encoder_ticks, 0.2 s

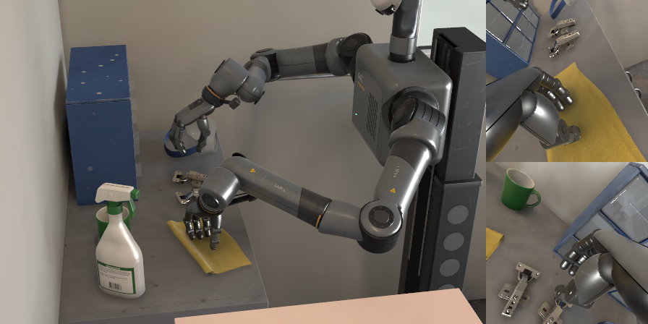R joints 58 49 -53 119 41 -89 70, 584 -60 139, 3 0 -100, 100 4 3, 26, tips 17 25 123, 25 68 124, 6 68 125, -14 68 121. L joints 33 54 -27 102 85 -74 -37, 570 192 19, -1 0 -100, -30 96 1, 35, tips 17 -21 123, 26 -73 125, 6 -73 125, -15 -74 121. Torso joints 656. Camera 739 1724 1054, -14 -87 -47, -99 16 0
2713,2601,1441,3397,2515,1037,2845,26,17,25,123,25,68,124,6,68,125,-14,68,121,2421,2657,1739,3212,3020,1208,1631,35,17,-21,123,26,-73,125,6,-73,125,-15,-74,121,656

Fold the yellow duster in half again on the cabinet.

2714,2599,1441,3395,2515,1038,2845,27,17,26,124,26,69,125,6,68,125,-15,68,121,2418,2653,1736,3205,3017,1213,1625,36,17,-21,123,25,-73,125,6,-73,125,-15,-74,121,656
